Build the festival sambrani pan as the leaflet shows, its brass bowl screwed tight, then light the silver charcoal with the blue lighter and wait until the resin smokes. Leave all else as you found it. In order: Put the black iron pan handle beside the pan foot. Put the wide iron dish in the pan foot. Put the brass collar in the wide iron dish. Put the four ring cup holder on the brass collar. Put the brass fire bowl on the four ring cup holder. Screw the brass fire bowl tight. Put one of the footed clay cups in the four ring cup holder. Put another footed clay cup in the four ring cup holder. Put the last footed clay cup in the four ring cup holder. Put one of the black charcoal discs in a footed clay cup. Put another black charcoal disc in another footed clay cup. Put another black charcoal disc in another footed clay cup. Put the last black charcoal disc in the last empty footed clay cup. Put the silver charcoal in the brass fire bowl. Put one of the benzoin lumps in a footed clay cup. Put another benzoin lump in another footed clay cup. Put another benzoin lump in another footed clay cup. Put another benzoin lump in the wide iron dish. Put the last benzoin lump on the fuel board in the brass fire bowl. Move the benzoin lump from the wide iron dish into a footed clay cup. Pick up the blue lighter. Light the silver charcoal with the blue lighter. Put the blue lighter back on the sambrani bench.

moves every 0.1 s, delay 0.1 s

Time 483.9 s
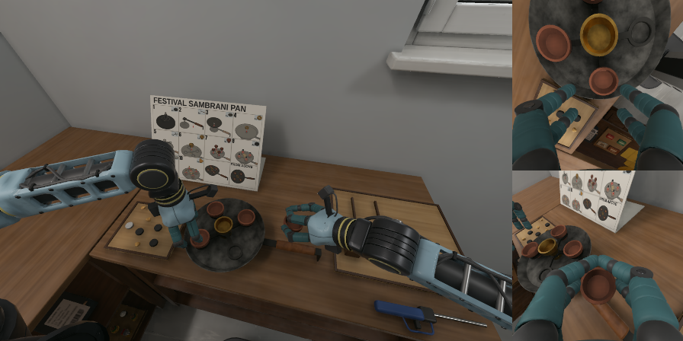C545 R523608318445558561582520554000t519496630i519507630m481530631r481471631e617580242 L458610315503600504531503405055t519536631i519464631m481464631r481536631e386558284 E512545

R464499485490510511500e476526515 L474496503505519496500
R466499486490510510500 L473497503505518496500
R466499487491509509500 L470501504504514494500
R465501487494507507500 L465507504501506491500
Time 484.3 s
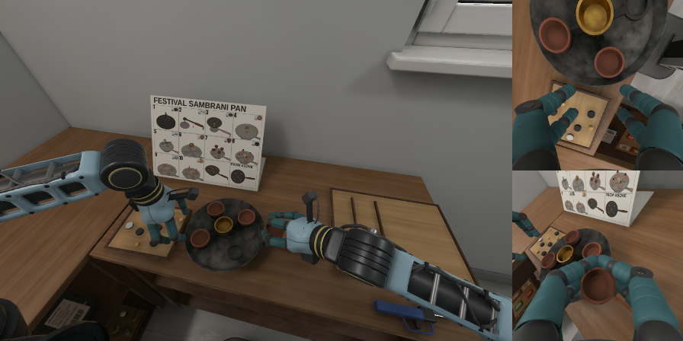C545 R512608314445558561584535542000t519496630i519507630m481530631r481471631e609589246 L450609316509599508510507401055t519536631i519464631m481464631r481536631e380553273 E512545

R463502488 L460513505499498487500
R462503488e461529509 L457516506498492485500
R462503489e459528506 L458519505498490485500
R463503490e457528501 L464522504498491487500
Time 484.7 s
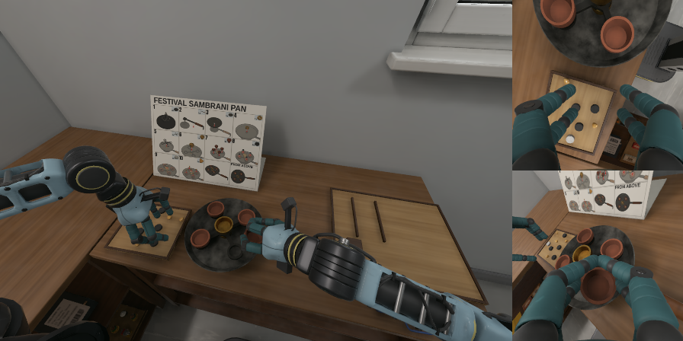C545 R499609310446558561584541536000t519496630i519507630m481530631r481471631e599598251 L438614318523597507512504401055t519536631i519464631m481464631r481536631e376546259 E512545

R467505491e461524497 L473524502499493491500
R477509493e472518494 L485525501
R486512495 L494523500500498498500
R494512497 L499518499
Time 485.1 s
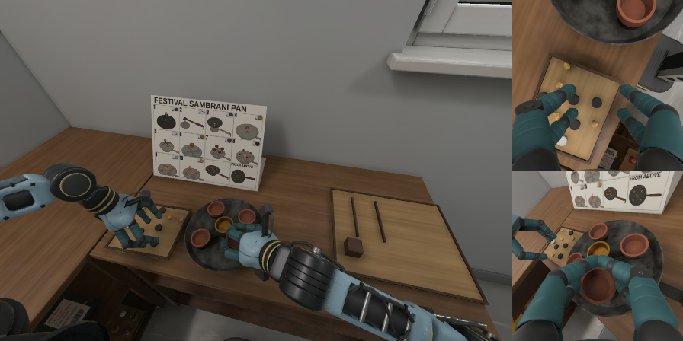C545 R489611308446558561584541536000t519496630i519507630m481530631r481471631e586606251 L430622319533594507519501402055t519536631i519464631m481464631r481536631e376544253 E512545

R498510498 L501512498
L501506499
L500503499
hold
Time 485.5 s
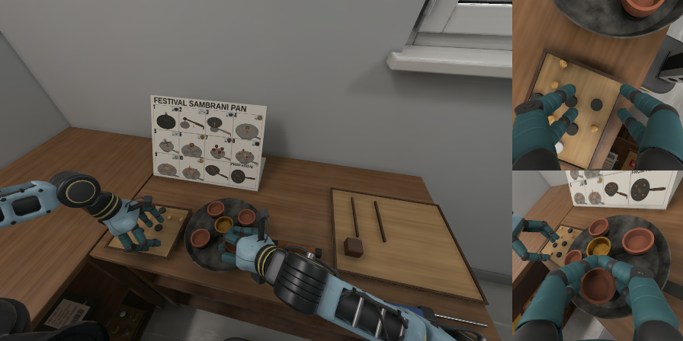C545 R488614308446558561584541536000t519496630i519507630m481530631r481471631e585608249 L429626319533594507520501402055t519536631i519464631m481464631r481536631e375545254 E512545

hold
hold
hold
hold
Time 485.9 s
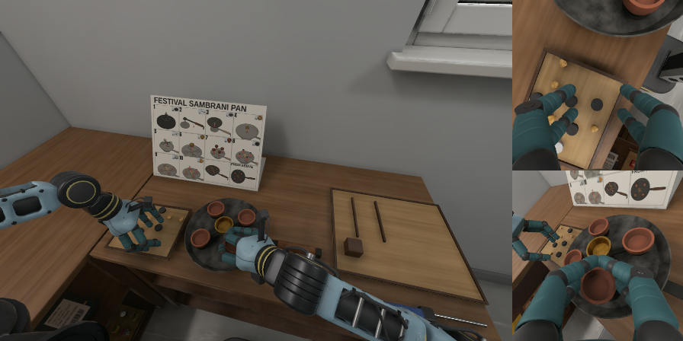C545 R488614308446558561584541536000t519496630i519507630m481530631r481471631e585608249 L429626319533594507520501402055t519536631i519464631m481464631r481536631e376545254 E512545

R502499499
hold
hold
hold
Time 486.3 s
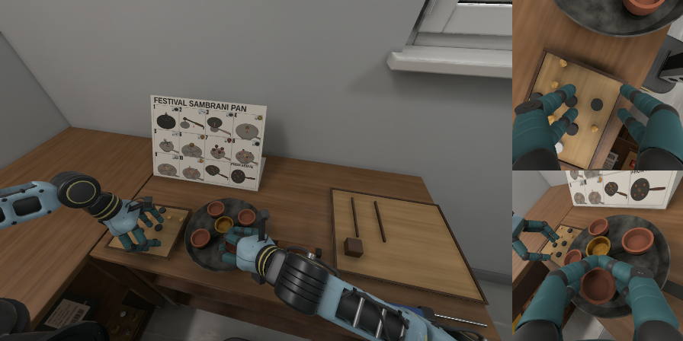C545 R488614308446558561584541536000t519496630i519507630m481530631r481471631e585608248 L429626319533594507520501402055t519536631i519464631m481464631r481536631e376545254 E512545

hold
hold
hold
hold
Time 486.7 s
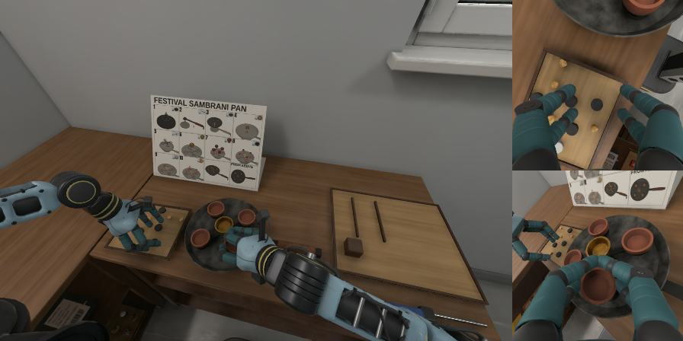C545 R488614308446558561584541536000t519496630i519507630m481530631r481471631e585608248 L429626319533594507520501402055t519536631i519464631m481464631r481536631e376545254 E512545

hold
hold
hold
hold
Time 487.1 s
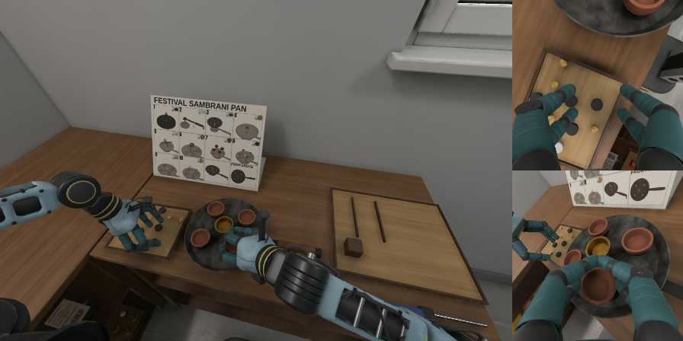C545 R488614308446558561584541536000t519496630i519507630m481530631r481471631e585608248 L429626319533594507520501402055t519536631i519464631m481464631r481536631e376545254 E512545

hold
hold
hold
hold
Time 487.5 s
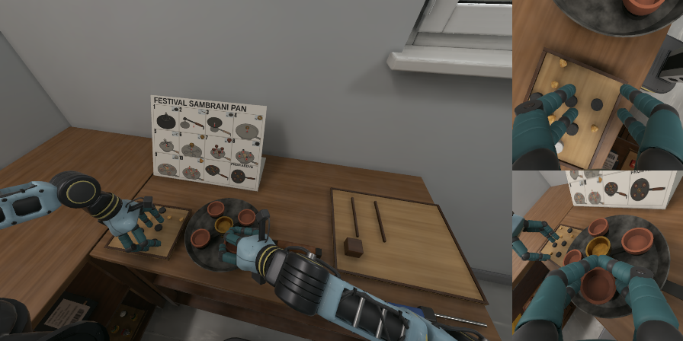C545 R488614308446558561584541536000t519496630i519507630m481530631r481471631e585608248 L429626319533594507520501402055t519536631i519464631m481464631r481536631e376545254 E512545

hold
hold
hold
hold
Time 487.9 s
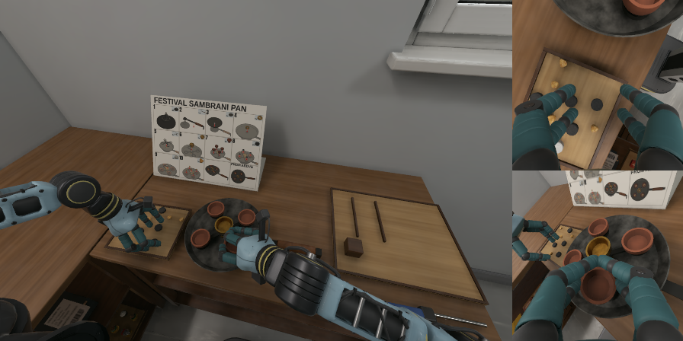C545 R488614308446558561584541536000t519496630i519507630m481530631r481471631e585608248 L429626319533594507520501402055t519536631i519464631m481464631r481536631e376545254 E512545

hold
hold
hold
hold
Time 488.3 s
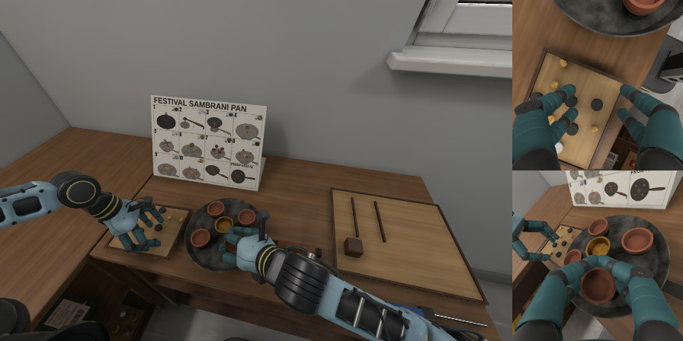C545 R488614308446558561584541536000t519496630i519507630m481530631r481471631e585608248 L429626319533594507520501402055t519536631i519464631m481464631r481536631e376545254 E512545

hold
hold
hold
hold
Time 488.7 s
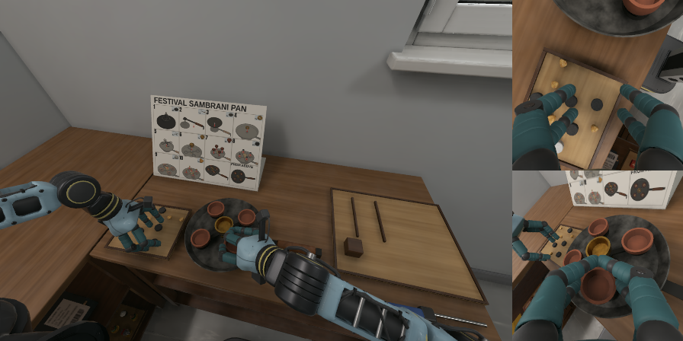C545 R488614308446558561584541536000t519496630i519507630m481530631r481471631e585608248 L429626319533594507520501402055t519536631i519464631m481464631r481536631e376545254 E512545

hold
hold
hold
hold
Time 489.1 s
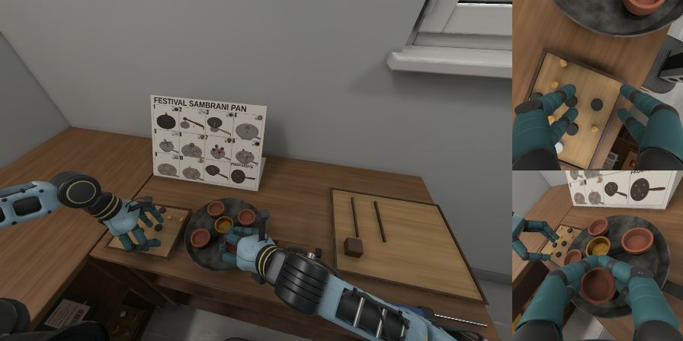C545 R488614308446558561584541536000t519496630i519507630m481530631r481471631e585608248 L429626319533594507520501402055t519536631i519464631m481464631r481536631e376545254 E512545

hold
hold
hold
hold
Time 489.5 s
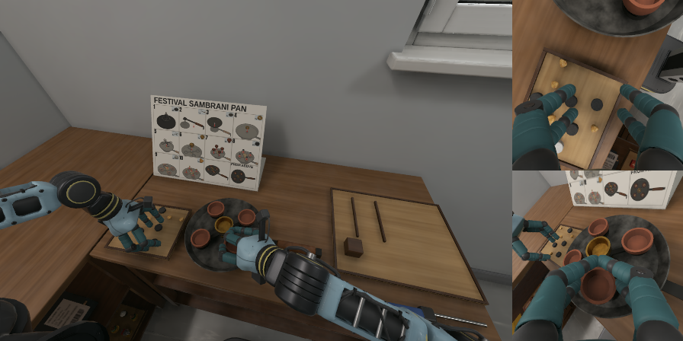C545 R488614308446558561584541536000t519496630i519507630m481530631r481471631e585608248 L429626319533594507520501402055t519536631i519464631m481464631r481536631e376545254 E512545

hold
hold
hold
hold
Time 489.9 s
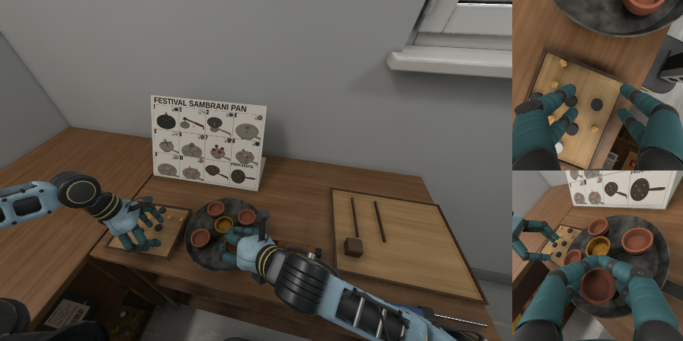C545 R488614308446558561584541536000t519496630i519507630m481530631r481471631e585608248 L429626319533594507520501402055t519536631i519464631m481464631r481536631e376545254 E512545

hold
hold
R500500498501498498500 L501500499500498500500t500497500i500503500m500503500r500496500
R500500498503497497500 L500500499500495500500t500498500i500502500m500502500r500498500
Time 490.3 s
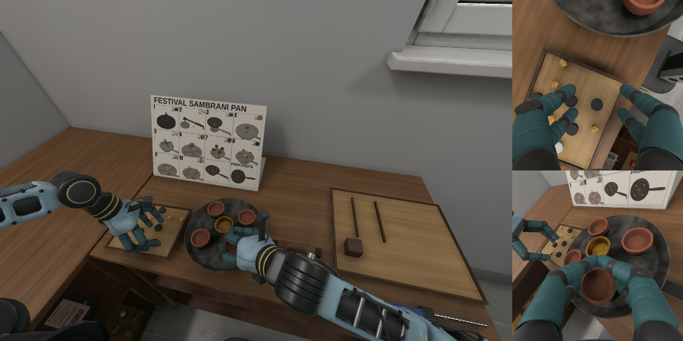C545 R488614308446558561584540537000t519496630i519507630m481530631r481471631e585608249 L429626319533594507520501402055t519536631i519465631m481465631r481535631e376545254 E512545

R500499498505494494500 L500501500500490500500t500495500i500507500m500507500r500493500
R499499498508492492500 L500502500500486500500i500504500m500504500r500496500
R499499498509491490500 L500503500500484500500t500495500i500505500m500505500r500495500
R499499498510490489500 L500504501501482500500t500495500i500505500m500505500r500495500
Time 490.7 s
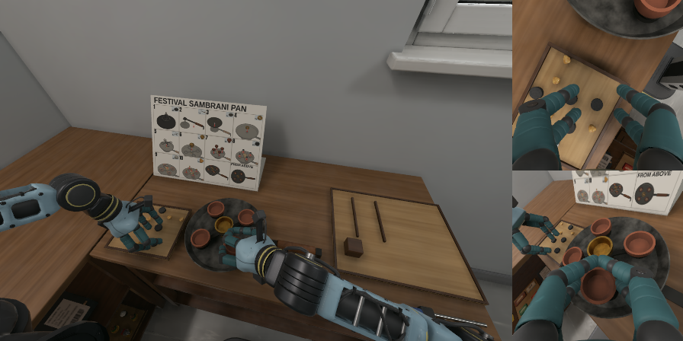C545 R488614308446558561584530546000t519496630i519507630m481530631r481471631e586606251 L429627320532594512533500406045t519531631i519470631m481470631r481530631e375544254 E512545

R498499497510489489500 L500504501501481500500r500495500
R498499497511489489500 L500504501500481500500t500499500i500501500m500501500r500498500
R498499497510489489500e505490512 L500503500500482500500t500495499i500508498m500508498r500492498
R499499498510490490500e504490512 L500503500500483500500t500498500i500502500m500502500r500499500e500502497
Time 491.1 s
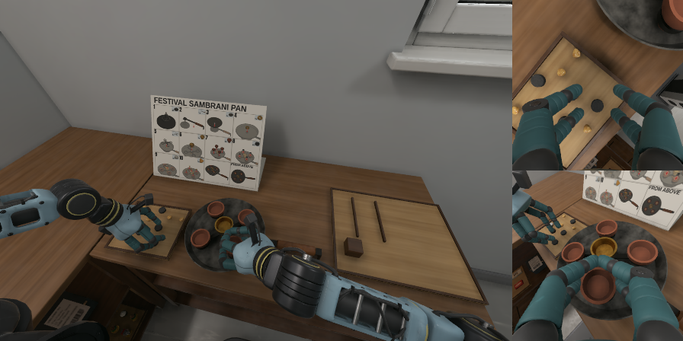C545 R487614307446558561580513558000t519496630i519507630m481530631r481471631e587604254 L428629321529594518552500415037t519527630i519474631m481474631r481525631e375543253 E512545

R499499498508491491500e504491511 L500502501500485500500t500497500i500505499m500505499r500494499
R499499498507493493500e503493508 L500502501500488500500t500501501i500498501m500498501r500501501
R499499498505495495500 L500501500500491500500r500502501
R500499498503497497500 L500501500501494500500i500498501
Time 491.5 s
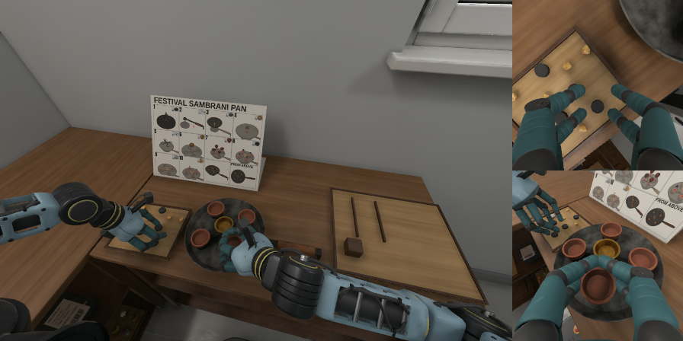C545 R487613307446557561576502565000t519496630i519507630m481530631r481471631e588602256 L428629321526594522564500423033t519525631i519476630m481476630r481523631e375544252 E512545

R500499498502498498500
Lr500501500
hold
hold
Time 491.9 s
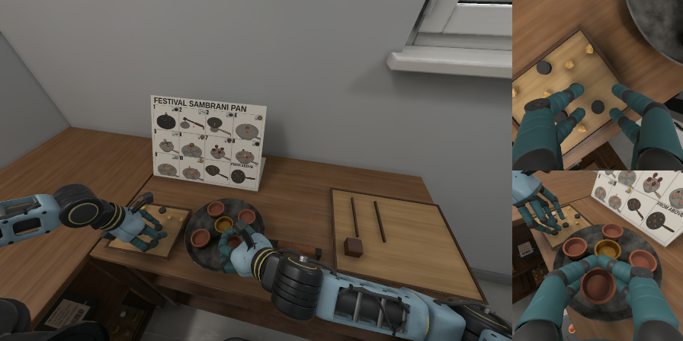C545 R486613307446557561574499567000t519496630i519507630m481530631r481471631e588601257 L428630321525594523567501426035t519526631i519475631m481475631r481525631e375544252 E512545

hold
hold
hold
hold
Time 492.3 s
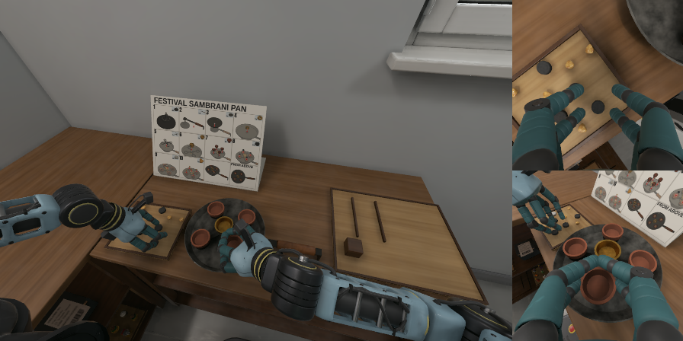C545 R486613307446557561574499567000t519496630i519507630m481530631r481471631e588601257 L428630321525594523567501426035t519526631i519475631m481475631r481525631e375544252 E512545

hold
hold
hold
hold
